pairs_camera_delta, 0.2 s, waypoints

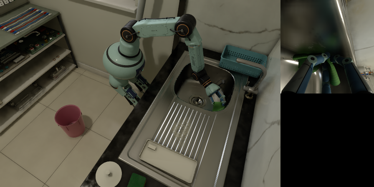R 534 66 1168, 55 79 -28, -57 12 -81, 7, tips 0 1 146, -3 17 143, -16 3 140. Base. Camera 1714, -1 -64 -77

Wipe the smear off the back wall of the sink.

position x=+7 y=+3 z=+10 rotation rx=-0.2 ry=+0.2 rz=+0.0 grip=+7 thumb thumb_x=+0 thumb_y=+22 thumb_z=-16 index index_x=-16 index_y=-28 index_z=-20 middle middle_x=+16 middle_y=-3 middle_z=-7 | base forward=+0 left=+0 turn_left=+0.0
